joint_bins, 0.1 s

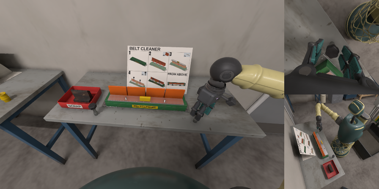R joints 126 80 73 142 108 97 -142, 432 -327 877, 0 0 -100, -40 91 0, 58. Torso joints 431. Camera 134 -9 1287, 74 -7 -67, -10 -99 0

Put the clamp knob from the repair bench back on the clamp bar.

128 128 128 128 128 128 128 111 128
